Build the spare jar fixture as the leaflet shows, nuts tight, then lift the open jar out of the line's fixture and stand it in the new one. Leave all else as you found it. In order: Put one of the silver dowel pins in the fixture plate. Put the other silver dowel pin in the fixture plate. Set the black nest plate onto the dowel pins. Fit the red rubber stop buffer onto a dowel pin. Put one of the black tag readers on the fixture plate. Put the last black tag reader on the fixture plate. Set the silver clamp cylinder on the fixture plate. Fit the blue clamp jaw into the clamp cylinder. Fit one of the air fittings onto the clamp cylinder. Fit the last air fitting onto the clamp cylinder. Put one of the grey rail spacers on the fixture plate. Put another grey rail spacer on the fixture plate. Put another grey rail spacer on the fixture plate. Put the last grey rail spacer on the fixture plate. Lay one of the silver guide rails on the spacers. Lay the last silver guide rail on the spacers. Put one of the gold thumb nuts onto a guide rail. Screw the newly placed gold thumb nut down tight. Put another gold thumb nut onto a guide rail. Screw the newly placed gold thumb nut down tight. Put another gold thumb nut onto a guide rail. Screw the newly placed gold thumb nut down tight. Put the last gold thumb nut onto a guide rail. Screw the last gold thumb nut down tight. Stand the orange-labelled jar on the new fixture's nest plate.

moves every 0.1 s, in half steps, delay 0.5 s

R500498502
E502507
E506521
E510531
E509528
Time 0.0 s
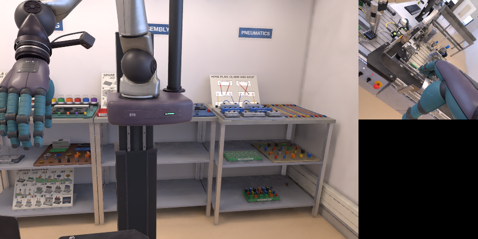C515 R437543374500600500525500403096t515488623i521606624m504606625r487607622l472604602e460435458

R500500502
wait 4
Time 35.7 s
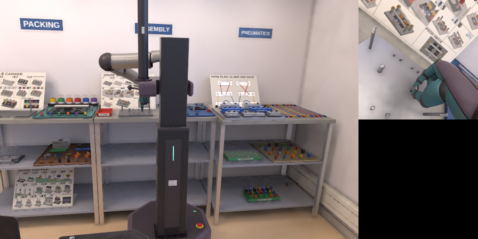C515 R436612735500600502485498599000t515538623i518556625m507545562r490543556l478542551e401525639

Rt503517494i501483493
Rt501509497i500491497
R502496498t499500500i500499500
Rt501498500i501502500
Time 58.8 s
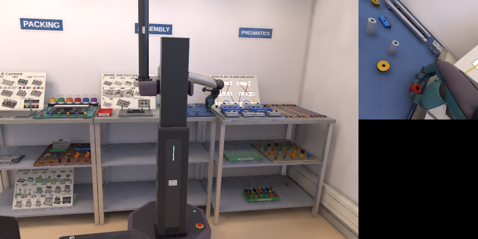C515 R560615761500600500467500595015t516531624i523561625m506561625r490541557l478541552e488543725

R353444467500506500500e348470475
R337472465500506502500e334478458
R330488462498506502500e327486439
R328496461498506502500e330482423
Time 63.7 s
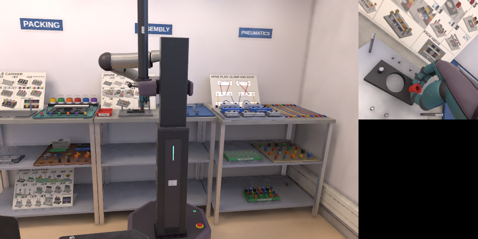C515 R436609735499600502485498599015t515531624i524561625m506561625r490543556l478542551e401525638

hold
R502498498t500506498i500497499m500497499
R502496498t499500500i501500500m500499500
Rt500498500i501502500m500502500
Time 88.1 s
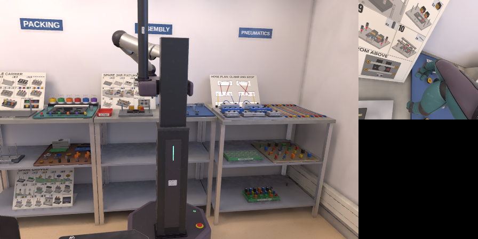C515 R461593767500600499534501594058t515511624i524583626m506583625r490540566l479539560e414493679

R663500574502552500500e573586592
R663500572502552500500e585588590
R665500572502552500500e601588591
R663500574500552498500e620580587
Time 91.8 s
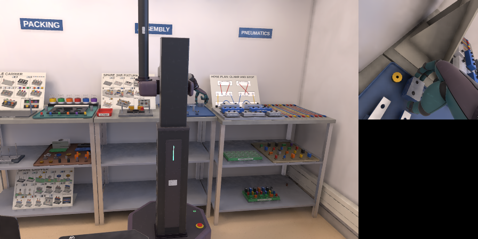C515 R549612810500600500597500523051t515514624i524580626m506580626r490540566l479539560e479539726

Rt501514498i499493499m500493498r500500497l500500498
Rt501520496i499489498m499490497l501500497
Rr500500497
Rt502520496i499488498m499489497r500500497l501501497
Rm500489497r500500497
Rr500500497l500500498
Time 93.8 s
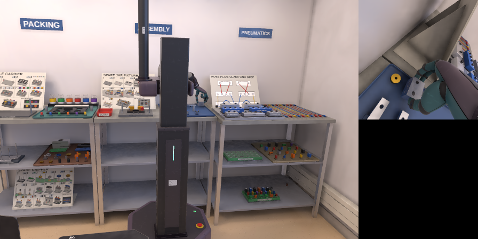C515 R549606810500600500597500523043t515518624i524575625m506575625r490541557l478541552e475534726

R336492448498408498500e418368443
R334498448498406498500t500521495e448368445
R334498448498406498500e469376449
R337498444498406498500e479394452
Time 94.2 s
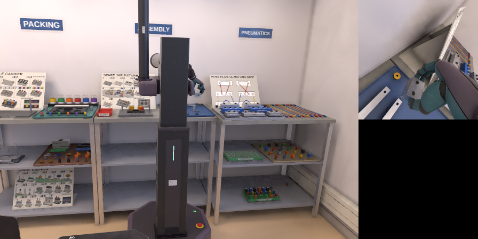C515 R535589807499600501587500549043t515518624i524575625m506575625r490543556l478542551e454518722

R344498433500406500500e475420452
R371498407500406500500e473440453
R401498380500404500500e472456457
R441496355502404500500e483464467
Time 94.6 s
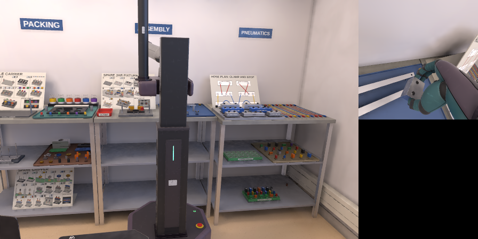C515 R509588799499600500553500585042t515518624i524575625m506576625r490543556l478542551e443497713

R466496341502404502500t502520496e493472479
R464496341502406502500
R443496345500406502500
R412496359500404502500
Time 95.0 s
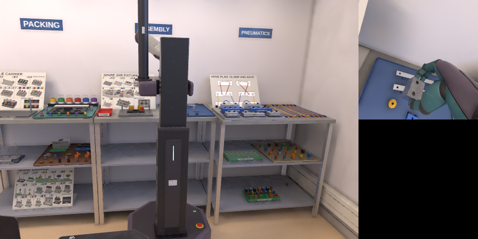C515 R485589788500600499505501600042t514518624i524575625m506576625r490543556l478542551e439485705

R391498370498404502500e466484456
R379498380498404502500e458486447
R372498383498404502500e453488440
R370498385498406502500e452488432
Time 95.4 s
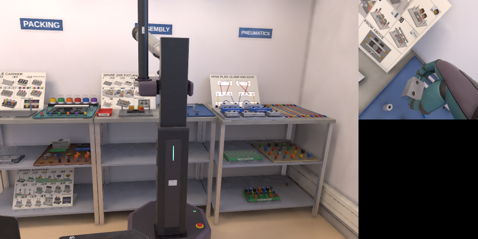C515 R477588764501600500455500589042t514518624i524575625m506576625r490543556l478542551e437481700

R370498387498406502500e452490428
R370504387498406502500e453494424
R375514394498410502500e452502428
R402550414498434502500e456530457
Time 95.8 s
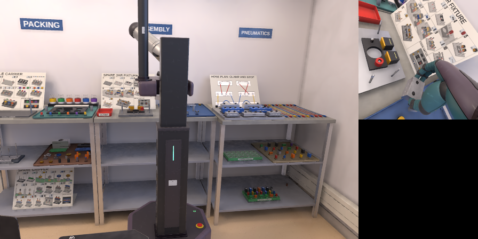C515 R459588744501600501417500555042t515518624i524575625m506576625r490543556l478542551e431477692

R434582439e459556488
R465588466
R486572484
R497542493
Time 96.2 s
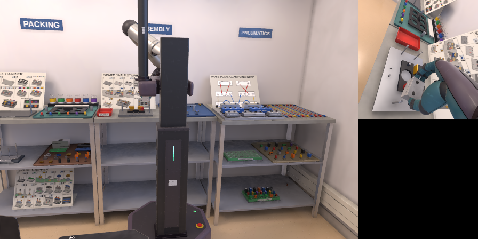C515 R438589726500600501400500507042t515518624i524575625m506576625r490543556l478542551e423476680

R501520496
hold
hold
hold
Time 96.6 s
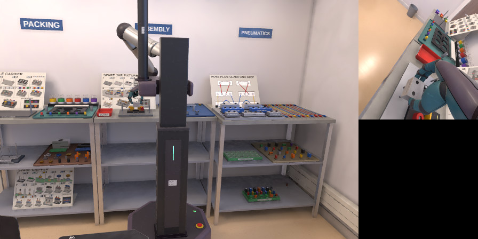C515 R427600717500600500401500485042t515518624i524575625m506576625r490543556l478542551e418485679

R502498498
hold
hold
R504498499
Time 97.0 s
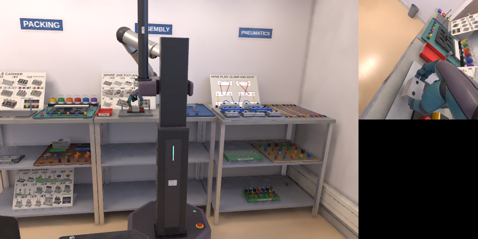C515 R427604716500600500401500485042t515518624i524575625m506576625r490543556l478542551e417487681

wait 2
R504500499t503521496
R504504501
R504508501
R502510500
R502510500
R502510498500500498500
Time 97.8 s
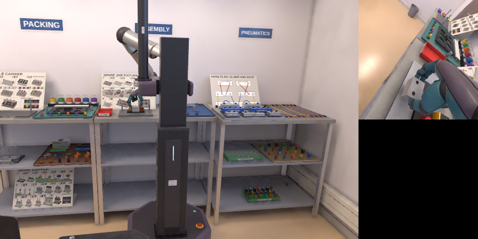C515 R427604717500600500401500485042t515518624i524575625m506576625r490543556l478542551e417487681

R502510498
R502510498
R502510498
R504510499
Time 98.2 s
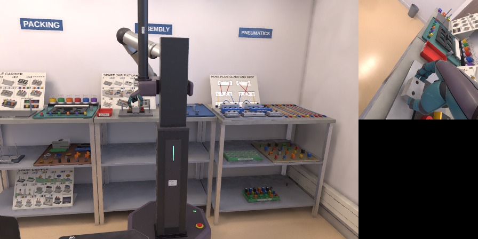C515 R427606717500600499401500485043t516518624i524575625m506575625r490543556l478542551e417488682

R504508499
hold
Rt501520496
hold
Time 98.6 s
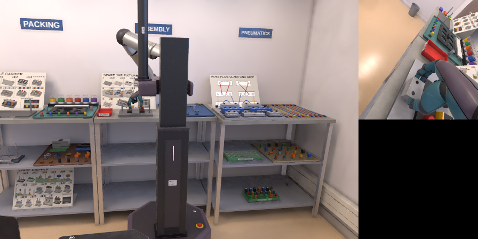C515 R427608717501600500401501485042t516518624i524575625m506575625r490543556l478542551e417490682

hold
Rt500510498i500495499m500495499
R502498498t501500500i500499500m500499500
R502496498t500498500i500502500m500502500
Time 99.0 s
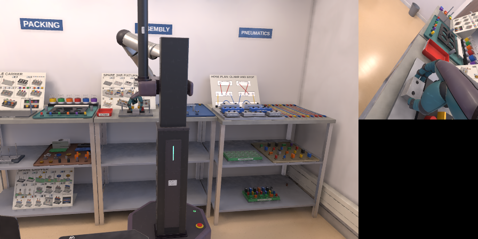C515 R427609717501600500401500485043t516518624i524576625m506576625r490543556l478542551e417490683

R502494498t500496500i500504500m500504500
R502484498t500492500i500508500m500508500r500499502l500499501
R502470498t499493500r500497503l501497503e500480486
R502442498t499496500i500503500m500503500r500498506l500499504e504458474
R502418498r500499504l500499503e509440465
R500416498t500501500l501499505e513438466
R502430498r500500502e514448472
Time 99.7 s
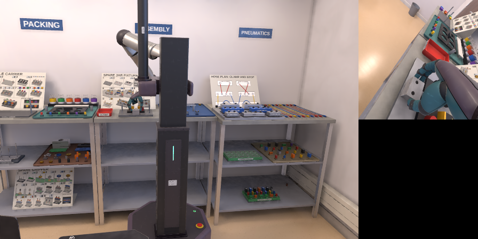C515 R427609717501600500401501485050t516515624i524579625m507579625r490543556l478542551e417490683

R502456498r500500502l501500504e509468481
Rr500500502l500500502
Rr500500502
Rr500500502
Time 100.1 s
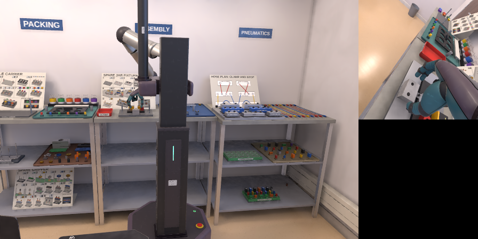C515 R427600717501600500401501485060t515509624i524584625m507584625r490540561l478540555e418482678

Rr500500502
hold
hold
Rt500497501i499503501m499495498
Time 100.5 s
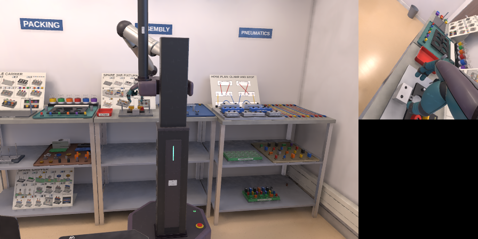C515 R427593717501600500401501485059t515510624i524584625m507584625r490540564l479539559e419478676

Rt500491501i497510501m498481489
Rt500484500i494517500m499463469
Rt500482498i494517498m500467460
Ri494510497m501482464
hold
Rm501499492
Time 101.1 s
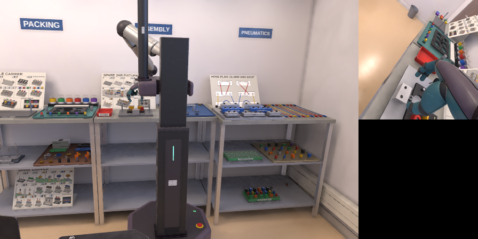C515 R427593717501600500401501485061t515506625i523589626m505576622r490540566l479539560e419478676

Rm501500497
Rt500499500
hold
hold
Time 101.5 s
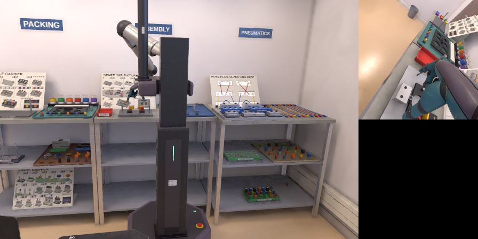C515 R427593717501600500401501485070t515489623i515605624m506543577r490540566l479539560e419478676

hold
R515498508t500511502i500485502
R531498521500502500500t500514502i500482502
R562498546500506500500t500514501i500485501
R589500566500508502500i500490500e531526576
R618500589500512502500i500496500e546536598
R636500602500514500500t500503498i500496500e560542610
